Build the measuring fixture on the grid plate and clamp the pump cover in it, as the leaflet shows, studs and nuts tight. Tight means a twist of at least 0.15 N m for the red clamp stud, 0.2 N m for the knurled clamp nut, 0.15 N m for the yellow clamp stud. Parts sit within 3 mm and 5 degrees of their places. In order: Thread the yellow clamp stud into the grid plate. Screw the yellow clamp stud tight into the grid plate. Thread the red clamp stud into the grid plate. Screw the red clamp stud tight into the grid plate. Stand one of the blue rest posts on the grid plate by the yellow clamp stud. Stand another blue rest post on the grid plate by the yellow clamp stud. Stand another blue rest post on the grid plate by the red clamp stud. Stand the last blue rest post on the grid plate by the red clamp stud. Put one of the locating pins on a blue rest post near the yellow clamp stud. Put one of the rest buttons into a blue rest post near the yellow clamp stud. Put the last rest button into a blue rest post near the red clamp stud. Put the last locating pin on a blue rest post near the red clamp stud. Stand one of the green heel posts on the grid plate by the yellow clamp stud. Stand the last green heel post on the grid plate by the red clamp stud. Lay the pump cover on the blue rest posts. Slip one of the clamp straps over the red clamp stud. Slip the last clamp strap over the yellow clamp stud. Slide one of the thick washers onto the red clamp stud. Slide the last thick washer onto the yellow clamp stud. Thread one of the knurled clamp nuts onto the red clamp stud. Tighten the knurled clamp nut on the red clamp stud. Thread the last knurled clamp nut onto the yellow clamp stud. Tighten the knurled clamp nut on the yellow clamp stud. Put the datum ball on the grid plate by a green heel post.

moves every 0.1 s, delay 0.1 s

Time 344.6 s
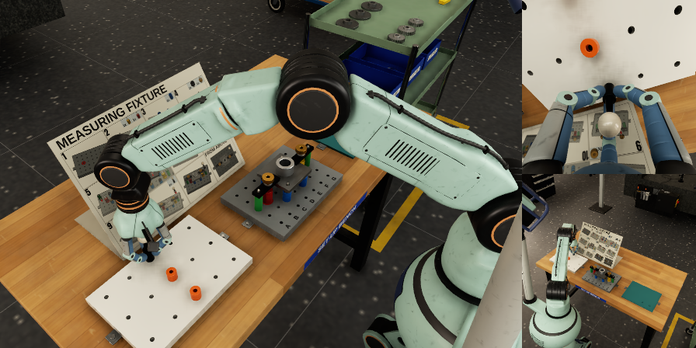C543 R438680384500600500400500499015t500485647i513508647m485509646e516579377

R505475507
R511472514t500508497i490494495m509494496
R521477525t500509496i489493494m510494495
R530486534m510493495
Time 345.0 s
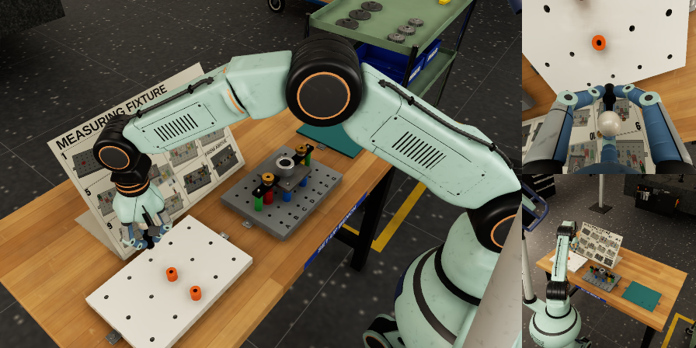C543 R440671387500600500400500499015t500485647i513508647m486509646e519574378

R534494539
R535498540
R535499541500501500500
R534499540
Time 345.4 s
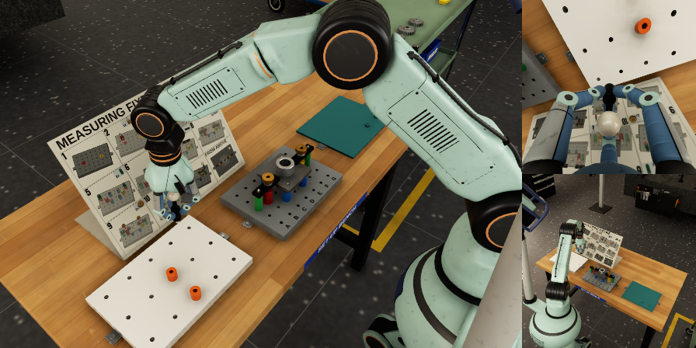C543 R454668402500600500400500499015t500486647i513508647m486508646e529563385

R534499539500501499500
R535499540
R535499541
R534499540
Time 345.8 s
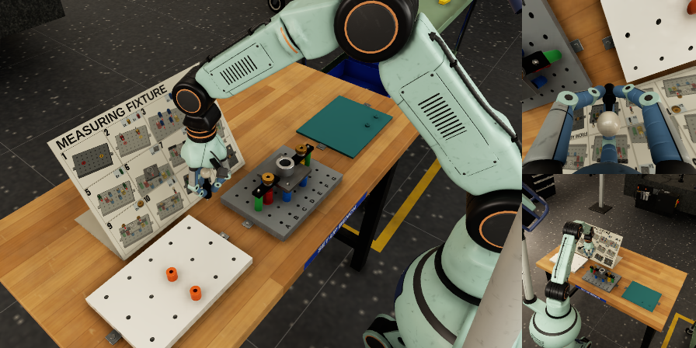C543 R471667422499600500400499500015t500486647i513508647m485508646e539557394

R534499540500501499500
R533499540
R533500540501501500500
R533499539501501500500
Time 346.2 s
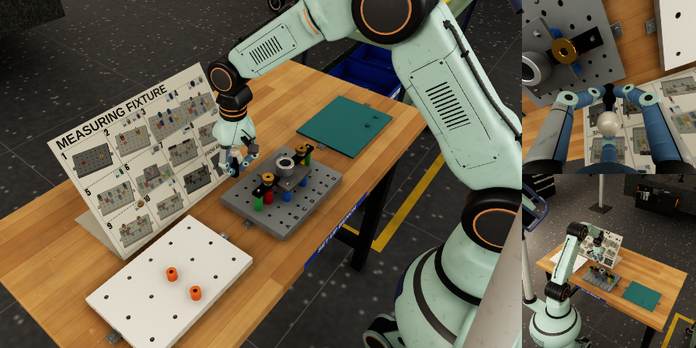C543 R485667437500600499400500501015t500486647i513508647m485508646e545555399

R534499539
R534500540
R534501540
R534502540
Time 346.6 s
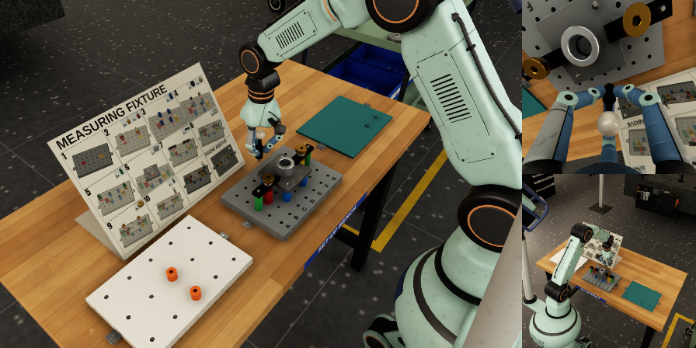C543 R501667456500600500400500502015t500486647i513508647m485508646e553554408

R533508538
R528515532
R519521522m511494495
R508523511501501500500
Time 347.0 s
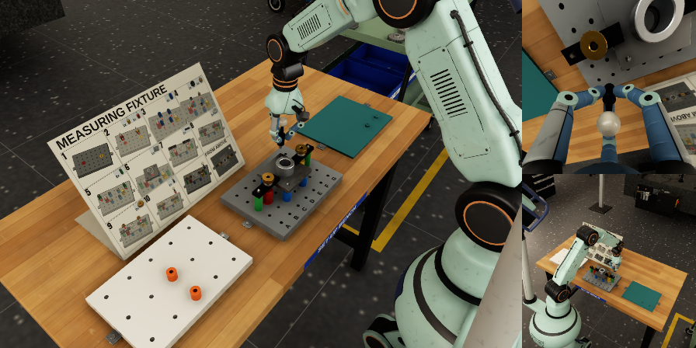C543 R515672471500600500400500502015t500486647i513508647m485508646e556558416

R502516503
R501507501
R501502500
hold
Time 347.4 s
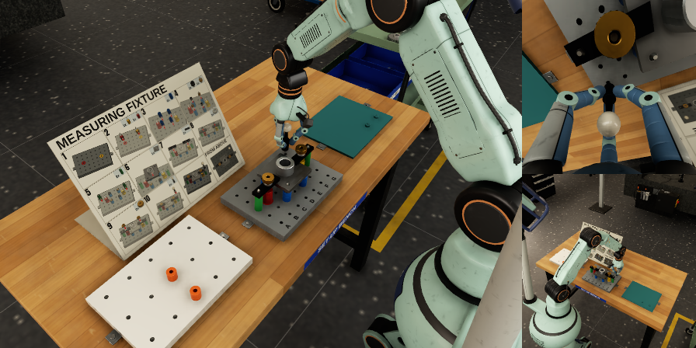C543 R516678473500600500400500503015t500486647i513508647m486509646e555560418

R500500500
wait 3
R501500500
R502502500
R501503500
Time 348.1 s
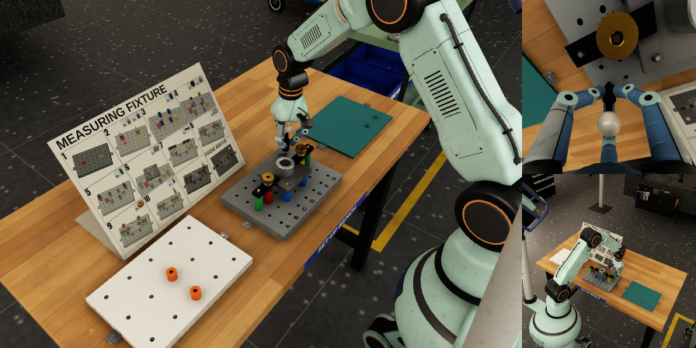C543 R516678473500600500400500503015t500486647i513508647m486509646e555560418

R500504500
R500504500
R500504500
R500504500
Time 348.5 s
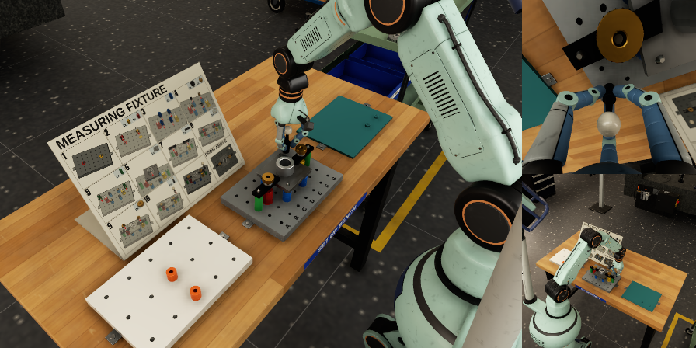C543 R517680473500600500400500503015t500486647i513508647m486509646e554561419

R500505499
R500505499
R500505500
R500504500
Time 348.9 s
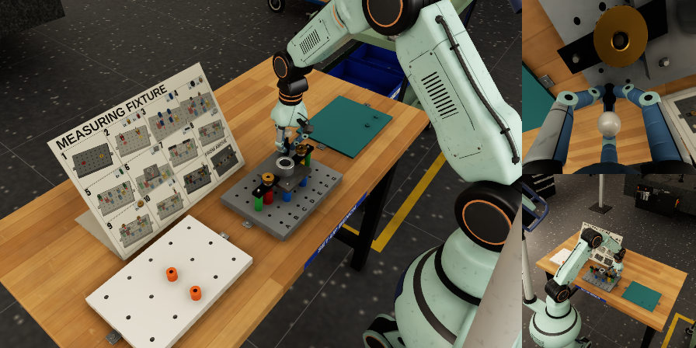C543 R516682473500600500400500503015t500486647i513508647m486509646e554562419

R500504500
hold
hold
R500500500
hold
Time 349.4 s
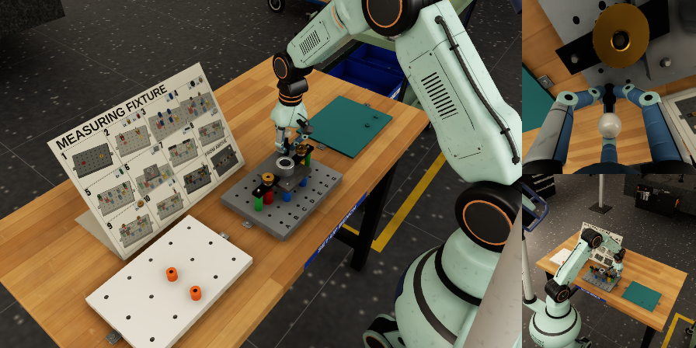C543 R516682473500600501400500503014t500486647i513508646m486509646e554562420

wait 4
Rt500504498i494497497m506496497
R500500500t500499500i499500500m501500500
R501499500t500498500i502501500m498501500
R501496500t500496500i504502500m496502500
R500488500t500489500i509505500m491505500
R500478500t500484500i514508500m486508500
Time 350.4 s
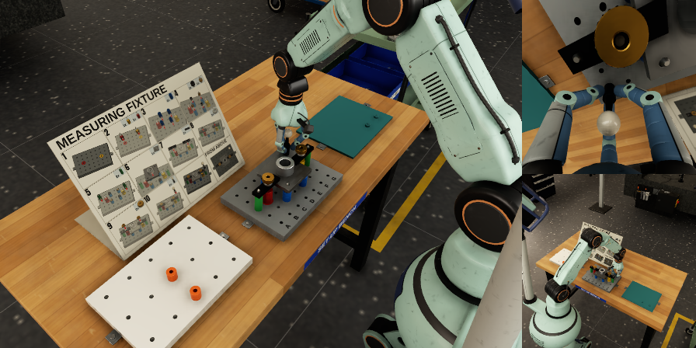C543 R517681473500600500400500503021t500482647i516509647m483510647e554561419

R500465500t500488500i511506500m491505500
R501455499
R506451495
R512452490
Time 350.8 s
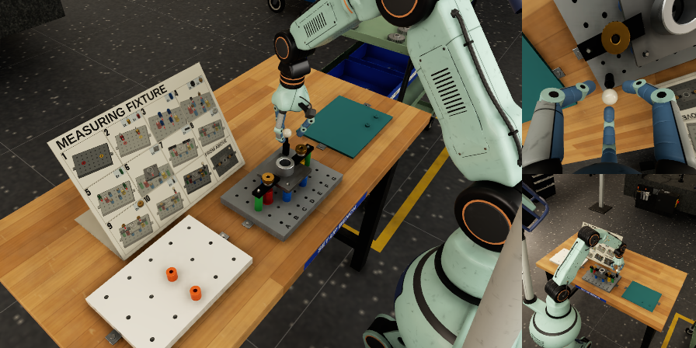C543 R517665472499600501400499503047t500469647i527516647m473516647e560552411

R522464482
R529477477499500499500
R526488480
R518496487
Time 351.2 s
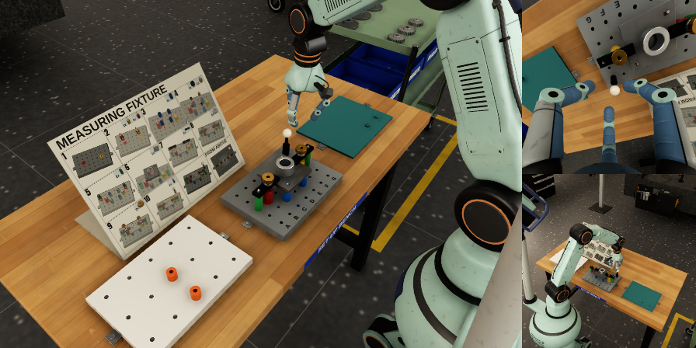C543 R525651466500600501400499503048t500468647i528516647m473516647e567544403

R509500494
hold
hold
hold
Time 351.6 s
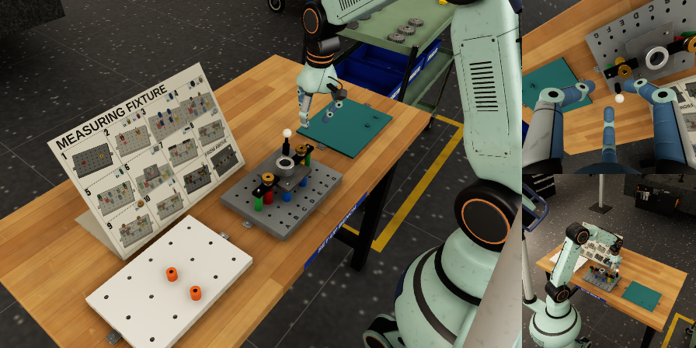C543 R530650462500600500400500503048t500468647i528516647m473516647e570542400

hold
hold
hold
hold
